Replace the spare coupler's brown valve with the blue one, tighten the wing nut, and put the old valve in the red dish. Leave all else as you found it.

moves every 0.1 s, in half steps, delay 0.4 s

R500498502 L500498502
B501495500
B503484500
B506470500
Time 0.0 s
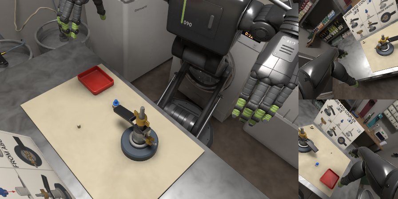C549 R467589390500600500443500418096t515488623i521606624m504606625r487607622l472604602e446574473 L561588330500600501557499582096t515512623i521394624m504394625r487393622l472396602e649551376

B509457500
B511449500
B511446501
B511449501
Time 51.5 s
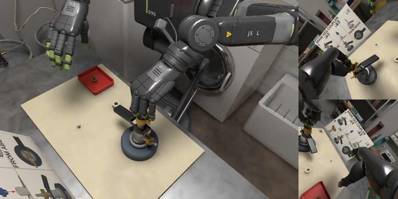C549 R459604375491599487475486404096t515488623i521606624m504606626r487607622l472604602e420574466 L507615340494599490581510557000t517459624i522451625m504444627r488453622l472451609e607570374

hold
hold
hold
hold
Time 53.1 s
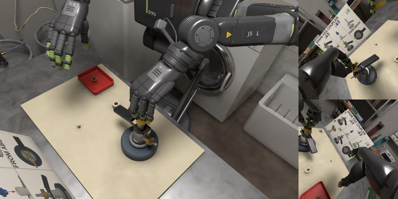C549 R459604375491599487475486404096t515488623i521606624m504606626r487607622l472604602e420574466 L507615339495599490581510558011t516466625i522443625m504437627r488447622l472443609e607570374

L501496504500500500500t500515500i500488500m500486500l501487498
Lt500508500i500493500r500491499
Lr500496500l500495498
hold
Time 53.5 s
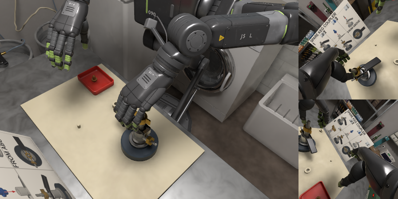C549 R459604375491599487475486404096t515488623i521606624m504606626r487607622l472604602e420574466 L503614336501600501581499558054t515487625i521418626m504419626r488420622l472418610e598568372

hold
Ll500499500
hold
hold
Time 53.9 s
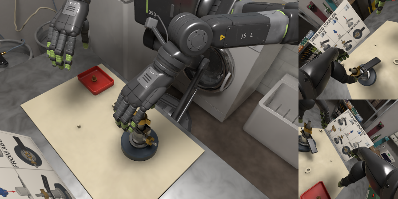C549 R460604375491599487475485404096t515488623i521606624m504606626r487607622l472604602e420574466 L504614336501600501581499558075t515498625i521409626m504408626r488408622l472408608e598568372

L500496502
hold
hold
hold
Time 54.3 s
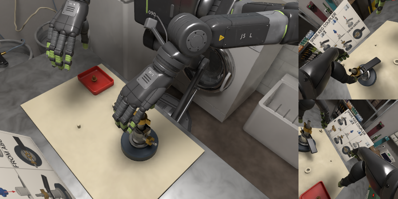C549 R459604375491599487475486404096t515488623i521606624m504606626r487607622l472604602e420574466 L503614336501600501581499558075t515498625i521409626m504408626r488408622l472406607e598568372

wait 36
L501500504
L500514502e501514494
L502530498
L502532488
L501522478
L497512468500494500500
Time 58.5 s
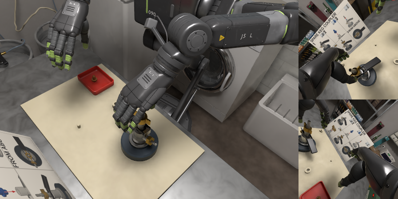C549 R459604375491599487475486404096t515488623i521606624m504606626r487607622l472604602e420574466 L503614336501600500581499558075t515498625i521409626m504408626r488408622l472406608e598568372

L491504463500490500500
L479498465498488500500
L470496472498488500500t499498500
L462494487498488500500
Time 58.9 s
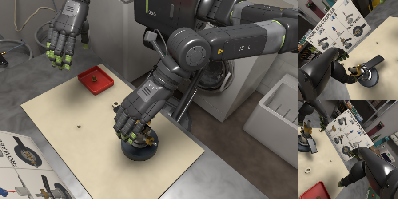C549 R459604375491599487475486404096t515488623i521606624m504606626r487607622l472604602e420574466 L504620332501600501581499558075t515498625i521409626m504408626r488408622l472406608e598571370

L458494504500488500500
L463496522500490500500t501496500
L475496534498488500500
L492498542498488500500
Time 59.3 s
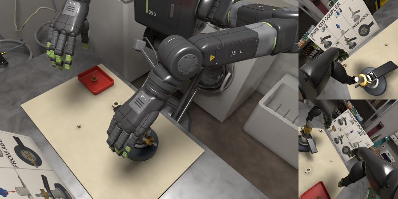C549 R459604375491599487475486404096t515488623i521606624m504606626r487607622l472604602e420574466 L499621325501600501576499565077t515501624i521409626m504408626r488408622l472406608e591571369

L508500543500488500500t503499500
L526502537500488500500
L537502529500488500500t503502500e533500505
L545500516500488500500t502504500
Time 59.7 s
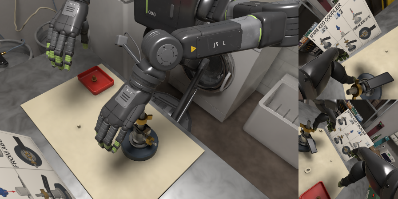C549 R459604375491599487475486404096t515488623i521606624m504606626r487607622l472604602e420574466 L492621330500600500569500572072t513496624i521409626m504408626r488408622l472406608e585566370

L546498499500488500500t501505500
L544498481500488500500t499505500
L536500467500490498500t497504500
L520500457500490498500
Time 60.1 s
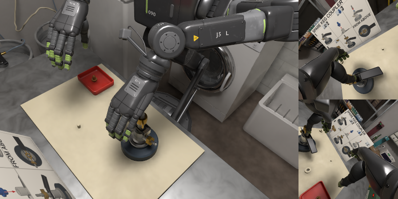C549 R459604375491599487475486404096t515488623i521606624m504606626r487607622l472604602e420574466 L499621336500600500562500578071t517494625i521409626m504408626r488408622l472406608e592565371

L503502453500488500500t495501500
L484500460500488500500
L471498468500490500500t496497500
L461496483498490500500
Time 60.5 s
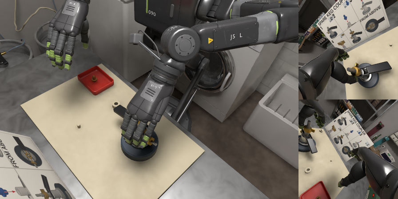C549 R459604376491599487475485404096t515488623i521606624m504606626r487607622l472604602e420574466 L506621331500600500556499583077t518500625i521409626m504408626r488408622l472406608e596566372

L458496500498488500500t500495500
L464496519500488500500t502495500
L472498532500488500500t503496500
L490496542498488500500t504498500
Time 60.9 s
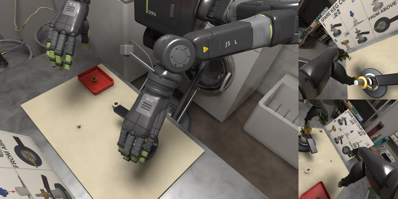C549 R459604375491599487475486404096t515488623i521606624m504606626r487607622l472604602e420574466 L503622322500600501549499587079t512502624i521409626m504408626r488408622l472406608e590566371

L505496548498488500500
L521496545500488500500t504501500e519492507
L534498538500488500500t503503500
L544496522500488500500t502504500
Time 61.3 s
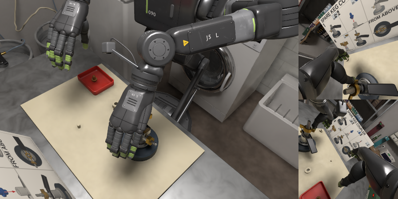C549 R459604375491599487475486404096t515488623i521606624m504606626r487607622l472604602e420574466 L496622327500600500540499591072t512495624i521409626m504408626r488408622l472406608e582562372

L549494505500488500500t500505500
L548496485502488500500t499505500
L540500470502488498500t497504500
L524500458500490498500t496502500
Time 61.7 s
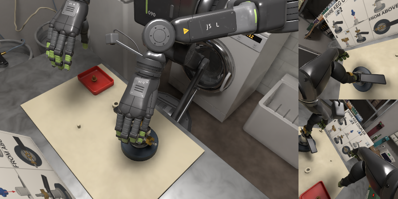C549 R459604375491599487475486404096t515488623i521606624m504606626r487607622l472604602e420575466 L502622334500600500532500595072t518495624i521409626m504408626r488408622l472406608e588560373

L506498457500490500500t496500500
L490498459500488500500t496498500
L479500465498488500500t497496500
L469500478498488500500
